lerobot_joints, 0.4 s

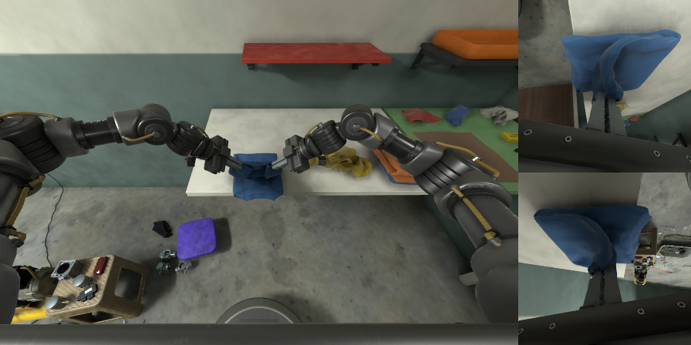R joints 70 31 -66 97 -64 -8 45, 582 -62 916, 21 63 -75, -94 -8 -33, 3. L joints 87 35 -97 101 -41 -1 55, 581 74 916, 23 -62 -75, 94 -5 33, 3. Torso joints 699. Base. Head 0 49. Camera 129 0 1392, 66 0 -75, 0 -100 0
{"right_j1.pos": 69.5, "right_j2.pos": 30.5, "right_j3.pos": -65.8, "right_j4.pos": 97.0, "right_j5.pos": -63.9, "right_j6.pos": -7.6, "right_j7.pos": 44.9, "right_grip.pos": 3, "left_j1.pos": 87.2, "left_j2.pos": 34.8, "left_j3.pos": -96.8, "left_j4.pos": 101.3, "left_j5.pos": -40.9, "left_j6.pos": -0.6, "left_j7.pos": 54.9, "left_grip.pos": 3, "t1.pos": 698.7, "forward.pos": 0.0, "left.pos": 0.0, "turn_left.pos": 0.0, "pan.pos": -0.1, "tilt.pos": 48.6}

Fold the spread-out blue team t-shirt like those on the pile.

{"right_j1.pos": 67.7, "right_j2.pos": 30.0, "right_j3.pos": -69.8, "right_j4.pos": 98.4, "right_j5.pos": -63.4, "right_j6.pos": -11.3, "right_j7.pos": 35.9, "right_grip.pos": 2, "left_j1.pos": 85.7, "left_j2.pos": 33.1, "left_j3.pos": -100.7, "left_j4.pos": 102.6, "left_j5.pos": -40.5, "left_j6.pos": -4.7, "left_j7.pos": 45.8, "left_grip.pos": 2, "t1.pos": 698.8, "forward.pos": -0.1, "left.pos": 0.0, "turn_left.pos": 0.0, "pan.pos": -0.1, "tilt.pos": 48.6}
